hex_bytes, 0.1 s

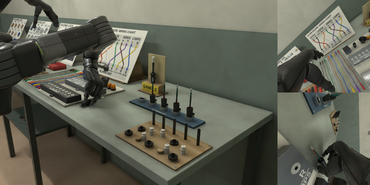R -208 379 1005, -37 86 -36, 70 -1 -72, 19, tips 16 23 125, 15 71 126, 6 43 74, -10 40 66, -22 39 60. L -468 93 1321, 0 100 0, -74 0 -68, 96, tips 15 12 123, 21 -106 124, 4 -106 125, -13 -107 122, -28 -104 102. Base. Camera 1197, 0 32 95, 100 0 0

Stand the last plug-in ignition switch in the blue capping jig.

800800800800800800D3F7FA8268008017CE800800800800800800800800800800800800800800800800000800800800800800800800800800800800800800800800800800800
